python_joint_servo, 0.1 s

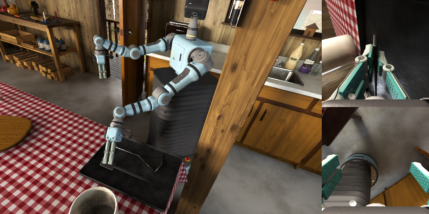R joints 69 0 46 0 -115 0, 553 -212 166, 0 0 -100, 0 -100 0, 120. L joints 48 6 34 -51 -61 -19, 590 436 35, 35 75 -57, -35 -45 -82, 7. Torso joints 290. Camera 600 954 698, -34 -75 -57, -93 35 10
right.servo_j([1.212, 0.000, 0.794, 0.000, -2.007, 0.001])
right.gripper.move(0.120)
left.servo_j([0.845, 0.103, 0.589, -0.885, -1.064, -0.326])
left.gripper.move(0.007)
torso.move(0.290)

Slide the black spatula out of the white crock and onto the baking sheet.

left.servo_j([0.862, 0.102, 0.533, -0.905, -1.039, -0.291])
left.gripper.move(0.001)
